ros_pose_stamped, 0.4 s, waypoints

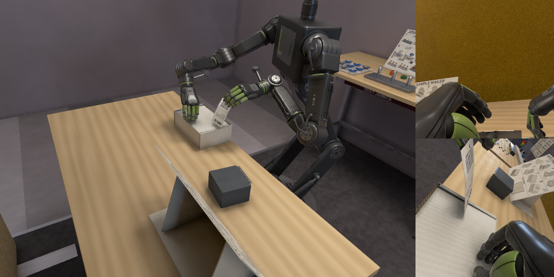R 527 71 97, 2 1 -100, -16 99 1, 9, tips 16 35 124, 21 58 125, 4 61 125, -12 62 122, -28 64 109. L 384 145 203, 77 -5 -64, -53 -60 -60, 22, tips 15 -28 124, 21 -65 125, 5 -65 126, -13 -66 122, -28 -68 109. Base. Camera 678 1245 729, -16 -83 -53, -99 17 3
right_pose: {position: {x: 0.5268, y: 0.0711, z: 0.0970}, orientation: {x: -0.080, y: 0.997, z: 0.005, w: 0.012}}
right_gripper: {position: 0.0094}
right_thumb: {thumb_x: 0.0160, thumb_y: 0.0353, thumb_z: 0.1236}
right_index: {index_x: 0.0209, index_y: 0.0580, index_z: 0.1248}
right_middle: {middle_x: 0.0039, middle_y: 0.0612, middle_z: 0.1248}
right_ring: {ring_x: -0.0123, ring_y: 0.0620, ring_z: 0.1219}
right_little: {little_x: -0.0275, little_y: 0.0642, little_z: 0.1091}
left_pose: {position: {x: 0.3842, y: 0.1450, z: 0.2030}, orientation: {x: -0.805, y: 0.414, z: -0.390, w: 0.171}}
left_gripper: {position: 0.0221}
left_thumb: {thumb_x: 0.0150, thumb_y: -0.0278, thumb_z: 0.1240}
left_index: {index_x: 0.0209, index_y: -0.0649, index_z: 0.1251}
left_middle: {middle_x: 0.0045, middle_y: -0.0649, middle_z: 0.1256}
left_ring: {ring_x: -0.0125, ring_y: -0.0661, ring_z: 0.1220}
left_little: {little_x: -0.0277, little_y: -0.0677, little_z: 0.1091}
base: {forward: 0.0000, left: 0.0000, turn_left: 0.000}

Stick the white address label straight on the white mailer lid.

right_pose: {position: {x: 0.5309, y: 0.0538, z: 0.1237}, orientation: {x: -0.047, y: 0.999, z: 0.003, w: 0.010}}
right_gripper: {position: 0.0125}
right_thumb: {thumb_x: 0.0147, thumb_y: 0.0331, thumb_z: 0.1241}
right_index: {index_x: 0.0212, index_y: 0.0604, index_z: 0.1257}
right_middle: {middle_x: 0.0039, middle_y: 0.0615, middle_z: 0.1249}
right_ring: {ring_x: -0.0122, ring_y: 0.0620, ring_z: 0.1218}
right_little: {little_x: -0.0276, little_y: 0.0642, little_z: 0.1091}
left_pose: {position: {x: 0.3850, y: 0.1454, z: 0.2025}, orientation: {x: -0.805, y: 0.414, z: -0.390, w: 0.171}}
left_gripper: {position: 0.0177}
left_thumb: {thumb_x: 0.0148, thumb_y: -0.0281, thumb_z: 0.1240}
left_index: {index_x: 0.0209, index_y: -0.0609, index_z: 0.1251}
left_middle: {middle_x: 0.0035, middle_y: -0.0589, middle_z: 0.1246}
left_ring: {ring_x: -0.0125, ring_y: -0.0589, ring_z: 0.1211}
left_little: {little_x: -0.0278, little_y: -0.0616, little_z: 0.1092}
